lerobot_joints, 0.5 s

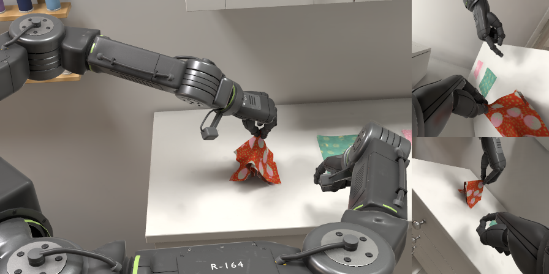R joints 85 46 -93 72 111 -51 -38, 621 -224 916, 0 0 -100, 57 82 0, 0, tips 27 66 79, 24 93 102, 5 34 54, -8 32 49, -18 32 45. L joints 93 14 -102 80 51 -48 32, 649 -35 959, 37 20 -91, -67 73 -12, 0, tips 12 -32 105, 18 -42 105, 5 -41 107, -11 -38 102, -23 -40 92. Torso joints 696. Camera -63 -586 1606, 57 57 -59, 68 -73 -4
{"right_j1.pos": 84.8, "right_j2.pos": 46.3, "right_j3.pos": -93.0, "right_j4.pos": 72.5, "right_j5.pos": 110.7, "right_j6.pos": -51.4, "right_j7.pos": -38.3, "right_grip.pos": 0, "right_thumb_x.pos": 27.4, "right_thumb_y.pos": 65.6, "right_thumb_z.pos": 79.3, "right_index_x.pos": 24.3, "right_index_y.pos": 92.6, "right_index_z.pos": 101.9, "right_middle_x.pos": 4.7, "right_middle_y.pos": 33.9, "right_middle_z.pos": 53.9, "right_ring_x.pos": -8.2, "right_ring_y.pos": 31.7, "right_ring_z.pos": 49.5, "right_little_x.pos": -18.4, "right_little_y.pos": 31.8, "right_little_z.pos": 45.5, "left_j1.pos": 92.9, "left_j2.pos": 14.1, "left_j3.pos": -102.1, "left_j4.pos": 79.7, "left_j5.pos": 50.9, "left_j6.pos": -48.2, "left_j7.pos": 31.8, "left_grip.pos": 0, "left_thumb_x.pos": 11.8, "left_thumb_y.pos": -32.2, "left_thumb_z.pos": 105.4, "left_index_x.pos": 17.6, "left_index_y.pos": -41.9, "left_index_z.pos": 105.4, "left_middle_x.pos": 4.7, "left_middle_y.pos": -41.1, "left_middle_z.pos": 106.6, "left_ring_x.pos": -10.6, "left_ring_y.pos": -38.5, "left_ring_z.pos": 102.3, "left_little_x.pos": -23.4, "left_little_y.pos": -39.9, "left_little_z.pos": 92.0, "t1.pos": 696.1}

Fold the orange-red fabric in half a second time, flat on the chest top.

{"right_j1.pos": 84.8, "right_j2.pos": 46.3, "right_j3.pos": -93.0, "right_j4.pos": 72.5, "right_j5.pos": 110.6, "right_j6.pos": -51.4, "right_j7.pos": -38.2, "right_grip.pos": 0, "right_thumb_x.pos": 27.6, "right_thumb_y.pos": 65.8, "right_thumb_z.pos": 79.9, "right_index_x.pos": 24.3, "right_index_y.pos": 92.6, "right_index_z.pos": 101.9, "right_middle_x.pos": 4.7, "right_middle_y.pos": 33.4, "right_middle_z.pos": 53.8, "right_ring_x.pos": -8.2, "right_ring_y.pos": 31.7, "right_ring_z.pos": 49.3, "right_little_x.pos": -18.2, "right_little_y.pos": 31.0, "right_little_z.pos": 46.1, "left_j1.pos": 97.2, "left_j2.pos": 10.7, "left_j3.pos": -102.8, "left_j4.pos": 82.2, "left_j5.pos": 43.4, "left_j6.pos": -56.5, "left_j7.pos": 35.3, "left_grip.pos": 0, "left_thumb_x.pos": 14.2, "left_thumb_y.pos": -52.2, "left_thumb_z.pos": 97.5, "left_index_x.pos": 16.3, "left_index_y.pos": -32.6, "left_index_z.pos": 101.7, "left_middle_x.pos": 4.3, "left_middle_y.pos": -33.1, "left_middle_z.pos": 102.4, "left_ring_x.pos": -10.6, "left_ring_y.pos": -38.4, "left_ring_z.pos": 102.3, "left_little_x.pos": -23.2, "left_little_y.pos": -40.4, "left_little_z.pos": 91.9, "t1.pos": 696.0}
